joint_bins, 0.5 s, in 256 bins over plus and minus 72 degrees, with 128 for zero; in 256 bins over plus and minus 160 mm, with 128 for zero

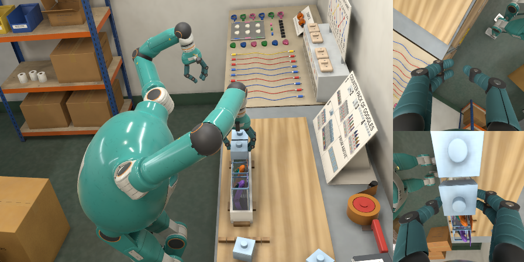R joints 149 44 -95 98 127 -83 78, 409 9 211, -1 -3 -100, 100 0 -1, 57, tips 0 -36 145, 12 38 146, -12 38 147. L joints 125 140 -58 130 -53 111 -122, 228 422 268, 18 0 -98, -85 -50 -16, 16, tips 0 17 145, 12 -16 146, -12 -16 147. Torso joints 410. Base. Camera 464 -1205 1220, -13 79 -60, 99 9 -11

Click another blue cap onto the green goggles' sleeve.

127 128 128 129 127 129 128 85 128 128 128 128 128 128 128 128 128 128 128 128 128 128 128 128 32 128 128 128 128 128 128 128 128 128 128 128 128 128
